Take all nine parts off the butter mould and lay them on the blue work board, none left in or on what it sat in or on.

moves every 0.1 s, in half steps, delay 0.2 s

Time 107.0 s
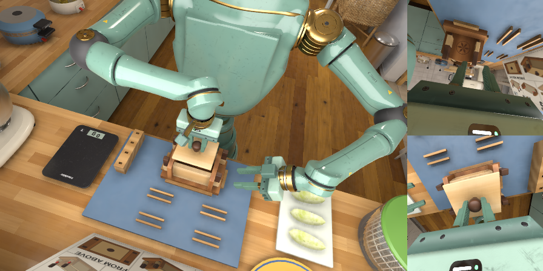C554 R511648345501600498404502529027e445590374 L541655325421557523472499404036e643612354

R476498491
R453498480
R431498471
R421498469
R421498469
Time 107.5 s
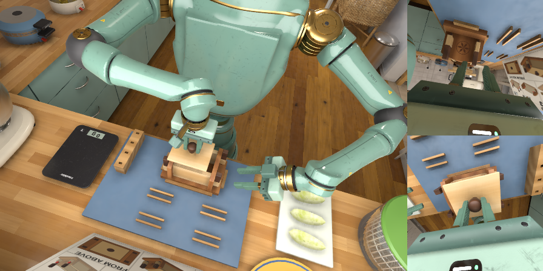C554 R506648343501600498404502529027e441591376 L541655325421557522472499404036e643612354

R421498467
R419498465e467512523
R417500465
R417506465
R423514465
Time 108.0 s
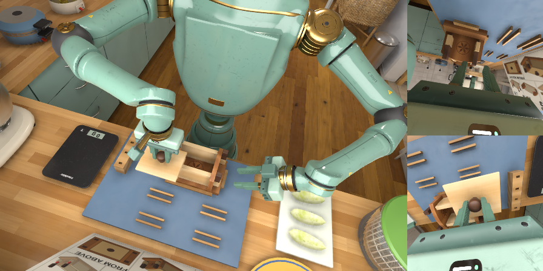C554 R484648334502600498404502529027e430593383 L541655325421557522472499404036e643612354

R433526471
R439538474
R443544474
R443548476
R445550478
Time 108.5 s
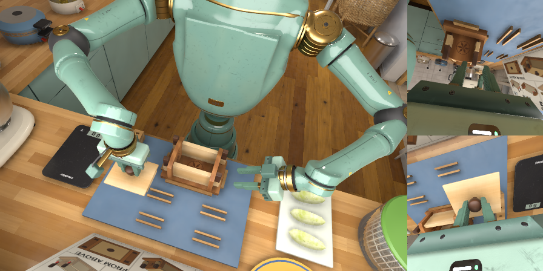C554 R465653325502600498404502529027e426598387 L541655325421557522472499404036e643612354

R453552480
R461554483
R476552489
R492546496
R500536500
